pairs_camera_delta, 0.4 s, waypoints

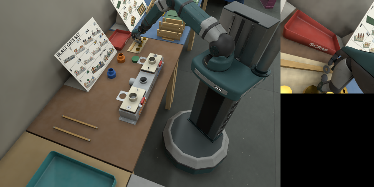R -30 -409 1583, 3 61 79, -61 -61 50, 20, tips 17 22 107, 17 72 107, 6 44 74. Base. Camera 1801, -4 -63 -78

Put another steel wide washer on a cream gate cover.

position x=+0 y=+1 z=+1 rotation rx=+0.0 ry=-0.2 rz=+0.0 grip=-7 thumb thumb_x=+0 thumb_y=+5 thumb_z=+0 index index_x=+0 index_y=-5 index_z=+0 middle middle_x=+0 middle_y=+0 middle_z=+0 | base forward=+0 left=+0 turn_left=+0.0
